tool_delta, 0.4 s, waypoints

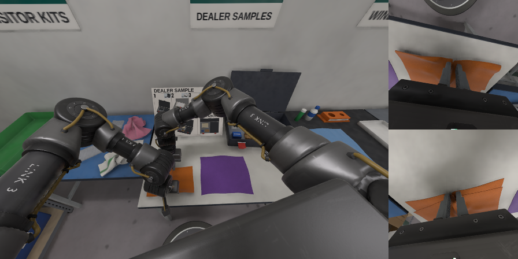R -120 648 311, 0 98 -21, 100 0 1, 15. L -119 647 202, 0 98 21, -100 0 -1, 13. Base. Head -17 48. Camera 663, 0 74 67, 100 0 0

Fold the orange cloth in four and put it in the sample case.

R501500501501500500493 L501500504500501500490 B500500500 E501500
